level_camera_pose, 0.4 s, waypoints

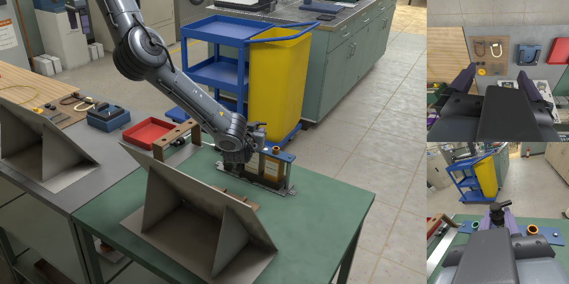R 128 599 1025, 34 26 91, 94 0 -35, 29. L -561 424 1589, 0 100 0, 69 0 -73, 94. Base. Camera 782, -1 53 85, 100 1 0
R532650506534526591594500465029 L360606647500600500569500427094 B500500500

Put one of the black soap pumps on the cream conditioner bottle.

R532655506534526590594500465000 B500500501
